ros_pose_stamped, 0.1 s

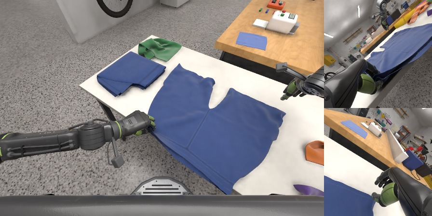R 460 -509 108, 11 -11 -99, 71 -68 15, 23, tips 15 28 124, 21 66 126, 4 66 125, -13 66 122, -28 68 109. L 340 47 33, 24 -33 -92, -52 75 -40, 0, tips 16 -41 123, 22 -56 125, 4 -54 125, -13 -50 122, -28 -52 109. Base. Head 0 55. Camera 93 -1 537, 57 0 -82, 0 -100 0
right_pose: {position: {x: 0.4600, y: -0.5090, z: 0.1076}, orientation: {x: 0.917, y: 0.391, z: 0.030, w: 0.070}}
right_gripper: {position: 0.0227}
right_thumb: {thumb_x: 0.0150, thumb_y: 0.0283, thumb_z: 0.1240}
right_index: {index_x: 0.0208, index_y: 0.0660, index_z: 0.1255}
right_middle: {middle_x: 0.0039, middle_y: 0.0661, middle_z: 0.1252}
right_ring: {ring_x: -0.0127, ring_y: 0.0664, ring_z: 0.1216}
right_little: {little_x: -0.0279, little_y: 0.0682, little_z: 0.1094}
left_pose: {position: {x: 0.3403, y: 0.0471, z: 0.0332}, orientation: {x: -0.295, y: 0.933, z: -0.196, w: 0.064}}
left_gripper: {position: 0.0000}
left_thumb: {thumb_x: 0.0161, thumb_y: -0.0415, thumb_z: 0.1228}
left_index: {index_x: 0.0216, index_y: -0.0560, index_z: 0.1252}
left_middle: {middle_x: 0.0038, middle_y: -0.0535, middle_z: 0.1247}
left_ring: {ring_x: -0.0129, ring_y: -0.0496, ring_z: 0.1219}
left_little: {little_x: -0.0275, little_y: -0.0517, little_z: 0.1093}
base: {forward: 0.0000, left: 0.0000, turn_left: 0.000}
head: {pan: -0.001, tilt: 0.960}

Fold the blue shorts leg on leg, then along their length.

right_pose: {position: {x: 0.4686, y: -0.4834, z: 0.1202}, orientation: {x: 0.887, y: 0.452, z: 0.045, w: 0.088}}
right_gripper: {position: 0.0270}
right_thumb: {thumb_x: 0.0151, thumb_y: 0.0254, thumb_z: 0.1240}
right_index: {index_x: 0.0208, index_y: 0.0681, index_z: 0.1255}
right_middle: {middle_x: 0.0039, middle_y: 0.0681, middle_z: 0.1252}
right_ring: {ring_x: -0.0127, ring_y: 0.0680, ring_z: 0.1216}
right_little: {little_x: -0.0279, little_y: 0.0703, little_z: 0.1094}
left_pose: {position: {x: 0.3401, y: 0.0472, z: 0.0334}, orientation: {x: -0.295, y: 0.933, z: -0.196, w: 0.064}}
left_thumb: {thumb_x: 0.0159, thumb_y: -0.0502, thumb_z: 0.1195}
left_index: {index_x: 0.0206, index_y: -0.0487, index_z: 0.1226}
left_middle: {middle_x: 0.0041, middle_y: -0.0508, middle_z: 0.1236}
left_little: {little_x: -0.0275, little_y: -0.0517, little_z: 0.1094}
base: {forward: 0.0001, left: 0.0000, turn_left: 0.000}
